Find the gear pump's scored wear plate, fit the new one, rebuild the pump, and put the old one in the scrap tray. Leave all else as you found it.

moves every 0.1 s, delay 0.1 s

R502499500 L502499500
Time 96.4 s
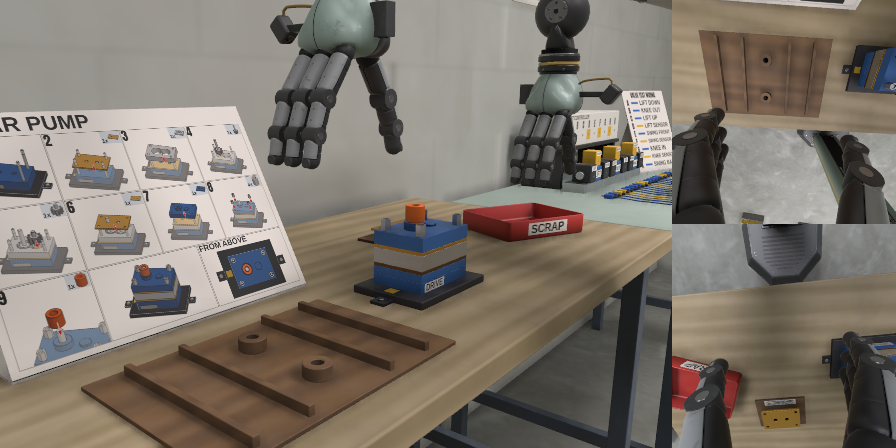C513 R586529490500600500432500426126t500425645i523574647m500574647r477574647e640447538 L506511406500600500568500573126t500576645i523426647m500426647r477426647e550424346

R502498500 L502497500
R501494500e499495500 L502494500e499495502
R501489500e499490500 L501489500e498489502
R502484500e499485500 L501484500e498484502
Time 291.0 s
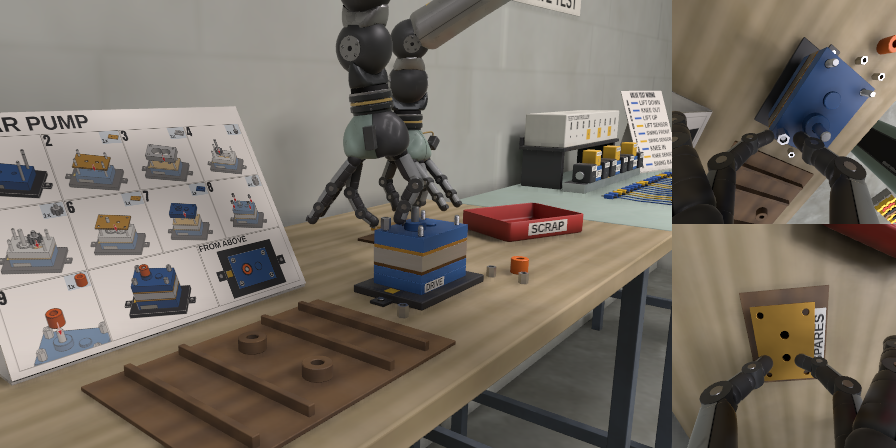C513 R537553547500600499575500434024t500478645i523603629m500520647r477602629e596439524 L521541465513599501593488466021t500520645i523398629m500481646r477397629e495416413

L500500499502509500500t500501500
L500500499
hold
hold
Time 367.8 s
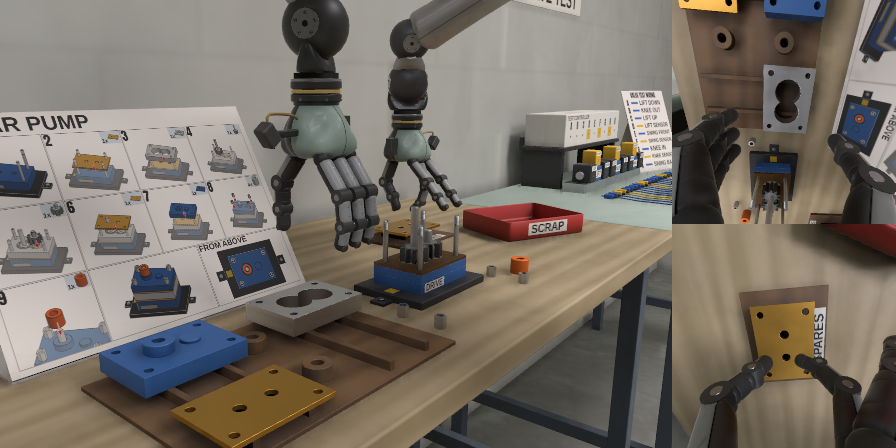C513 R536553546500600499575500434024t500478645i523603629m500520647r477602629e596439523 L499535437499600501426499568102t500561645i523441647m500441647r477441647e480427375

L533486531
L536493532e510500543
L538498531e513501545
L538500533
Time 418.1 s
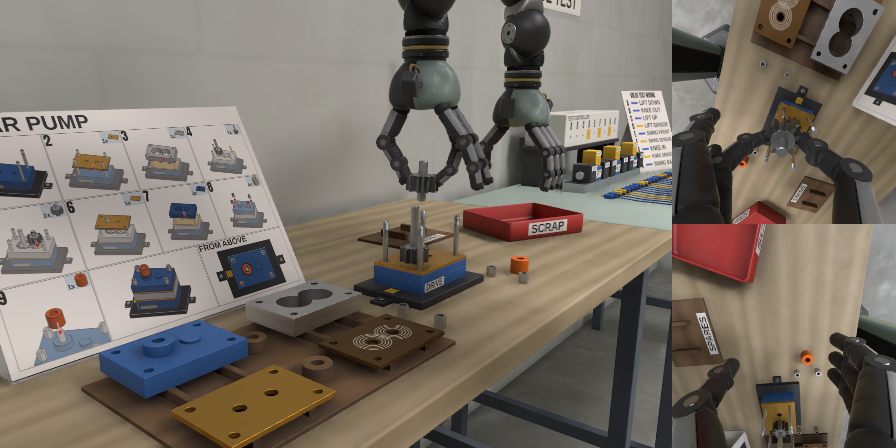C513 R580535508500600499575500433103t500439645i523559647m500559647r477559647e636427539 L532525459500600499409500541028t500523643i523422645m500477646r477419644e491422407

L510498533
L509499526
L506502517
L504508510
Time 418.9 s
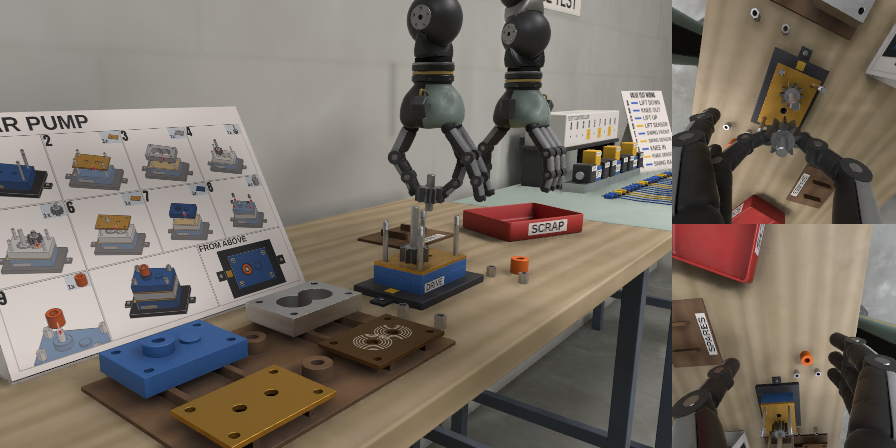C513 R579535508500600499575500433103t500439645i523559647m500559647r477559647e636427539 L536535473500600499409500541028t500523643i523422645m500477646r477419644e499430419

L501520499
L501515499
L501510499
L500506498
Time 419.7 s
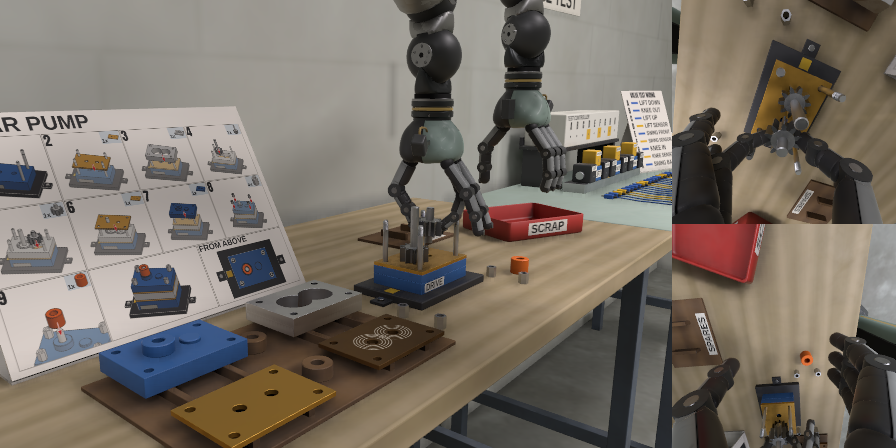C513 R579535508500600499575500433103t500439645i523559647m500559647r477559647e636427539 L536544473499600499409500541028t500523643i523422645m500477646r477419644e501436420

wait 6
L500498498
hold
hold
L500502500500499499500
L500505501499499498500
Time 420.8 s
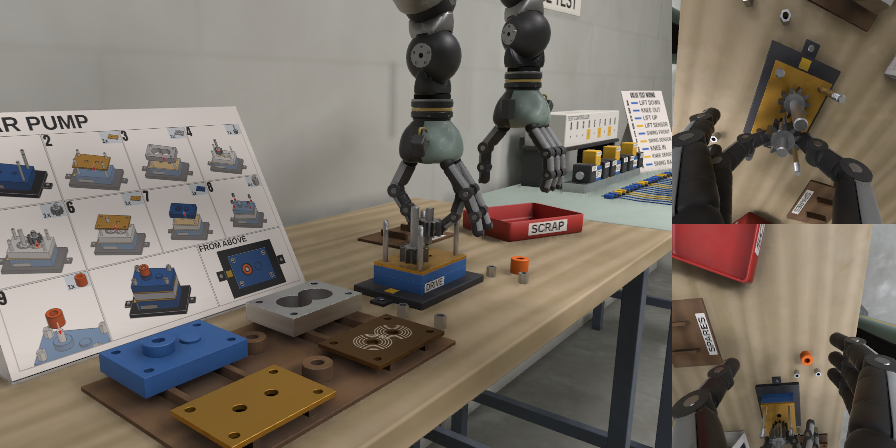C513 R580535508500600499575500433103t500439645i523559647m500559647r477559647e636427539 L536545473500600499409500541028t500523643i523422645m500477646r477419644e500436420

L501506500499499498500
L501505499
L501503498
L501502498
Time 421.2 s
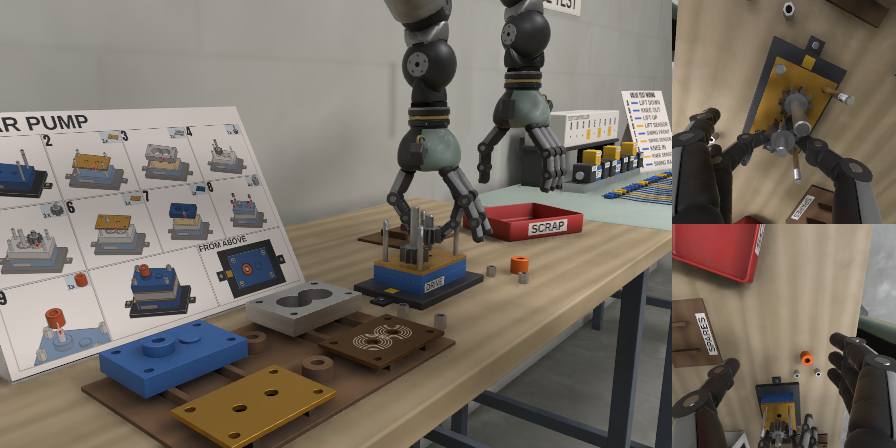C513 R579535508500600499575500433103t500439645i523559647m500559647r477559647e636427539 L536548474502600498408502540028t500523643i523422645m500477646r477419644e501438420

L500501498
L500501498
hold
hold
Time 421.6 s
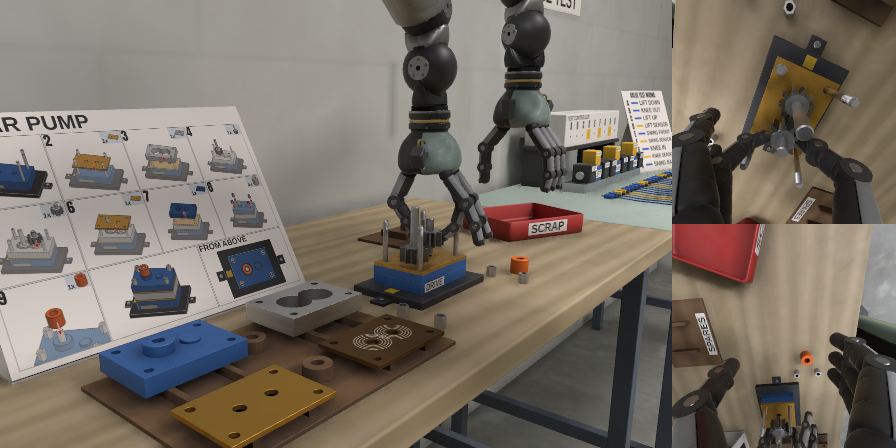C513 R579535508500600499575500433103t500439645i523559647m500559647r477559647e636427539 L536549474502600498408502540028t500523643i523422645m500477646r477419644e501439420

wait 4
L499498498500501499500
L498498498499501499500
hold
L500501498t500474489m500542476
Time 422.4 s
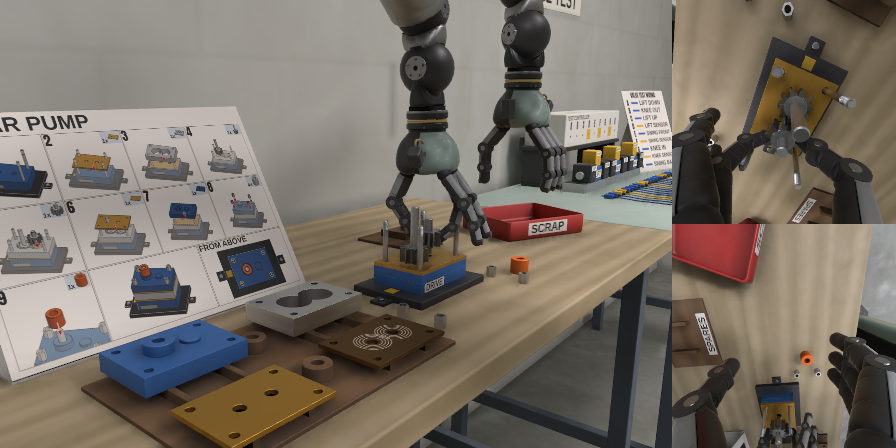C513 R579535508500600499575500433103t500439645i523559647m500559647r477559647e636427539 L536548473503600497409504541028t500523643i523422645m500477646r477419644e501439420

L500503498
L500503498
hold
L500501498
hold
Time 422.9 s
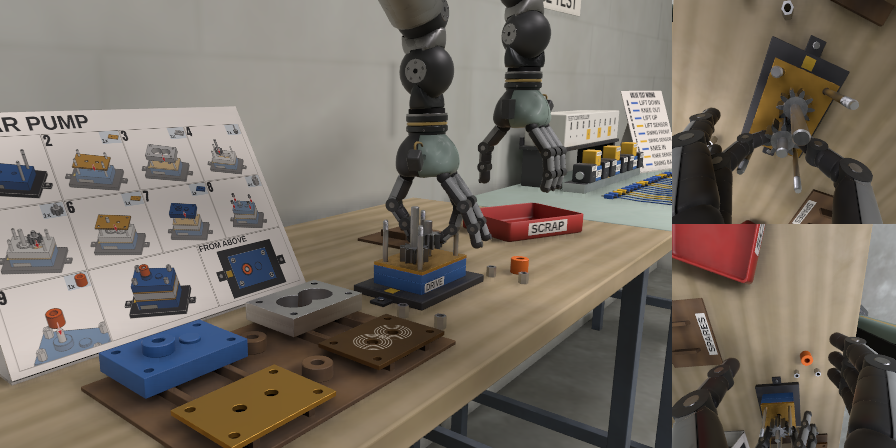C513 R580535508500600499575500433103t500439645i523559647m500559647r477559647e636427539 L536549473503600497409503541028t500523643i523422645m500477645r477419644e501440420

hold
hold
hold
L501501498500498501500
L501500498499496502500
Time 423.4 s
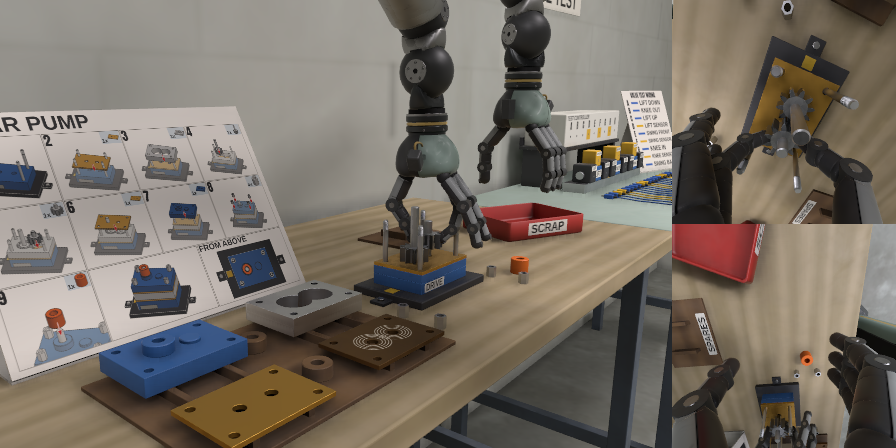C513 R580535508500600499575500433103t500439645i523559647m500559647r477559647e636427539 L536549474502600497409503540028t500523643i523422645m500477645r477419644e502440420

L501500498498496502500
L501500500497498502500
L500500500496503499500
L498500499497509496500
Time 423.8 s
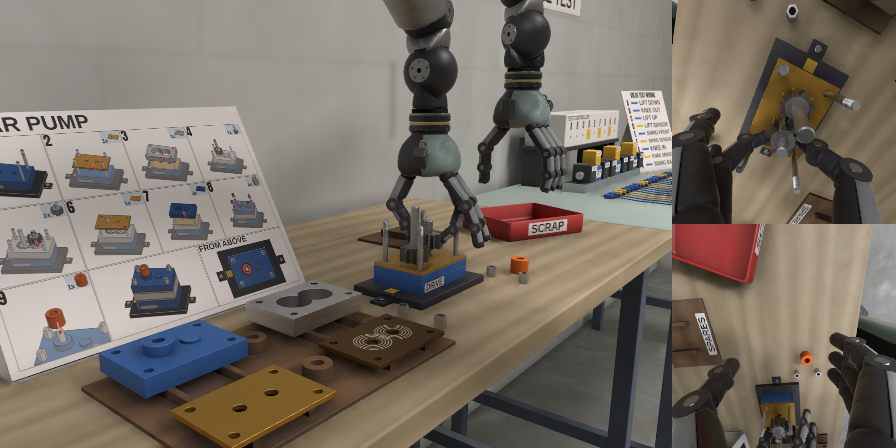C513 R580535508500600499575500433103t500439645i523559647m500559647r477559647e636427539 L536550474500600494407502537028t500523643i523422645m500477645r477419644e504440423

L497500498500510495500
L498500497503507495500
L498500497504501496500
L499500497504495498500
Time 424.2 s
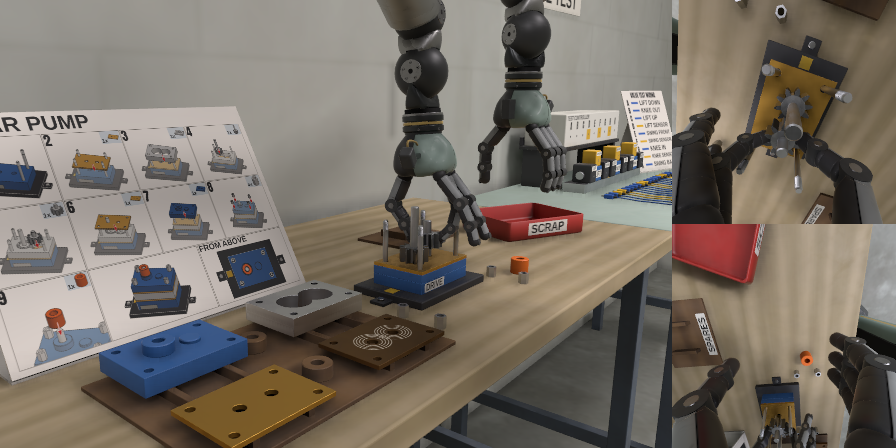C513 R580535508500600499575500433103t500439645i523559647m500559647r477559647e636427539 L535549474506600494412509548028t500523643i523422645m500477645r477419644e501439420

L500500496504490500500
L501500496504489502500
L501500496504492503500
L502500497503496504500
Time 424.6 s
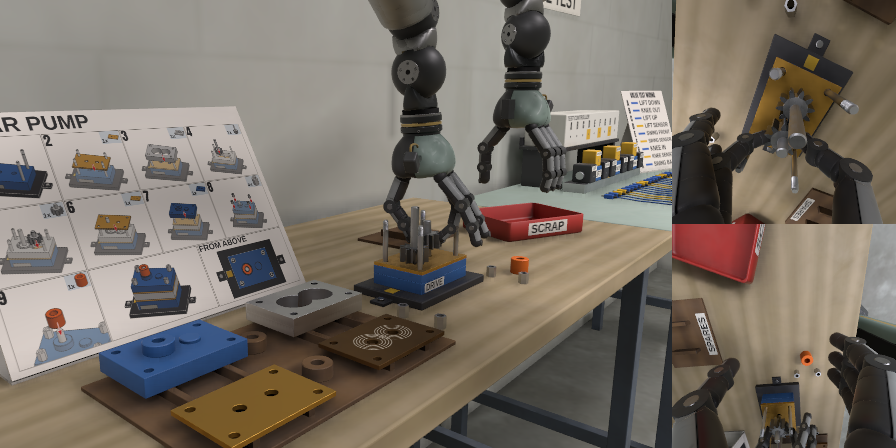C513 R580535508500600499575500433103t500439645i523559647m500559647r477559647e636427539 L535549473506600501407505536028t500523643i523422645m500477645r477419644e499441416

L502500498500502505500
L503500498498507505500
L502500499497508502500
R500499499 L501500500496506499500
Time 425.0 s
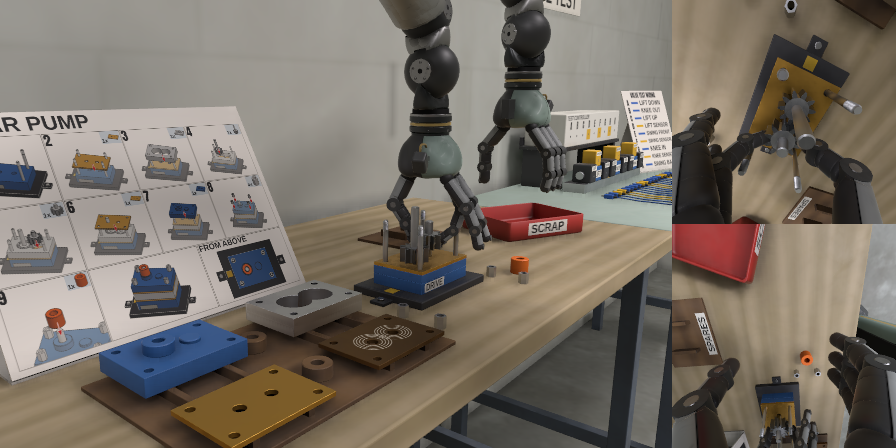C513 R580535508500600499575500433103t500439645i523559647m500559647r477559647e636427539 L536549473499600500409499541028t500523643i523422645m500477645r477419644e501440420

L499500499497501498500
L498500498499497497500
L499500498500497498500
hold
